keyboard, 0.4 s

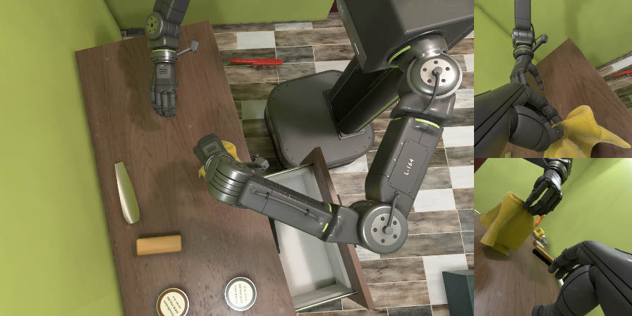R -162 850 326, 2 82 -57, 2 -57 -82, 45, tips 13 10 104, 18 68 105, 4 68 105, -10 69 102, -23 70 92. L -41 791 187, 0 100 1, 46 1 -89, 0, tips 14 -38 102, 18 -49 105, 3 -47 104, -10 -44 102, -23 -45 92. Camera 1719, 1 98 22, 100 -1 0

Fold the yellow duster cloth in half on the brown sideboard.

L> d11 f23 s20 i6 j3
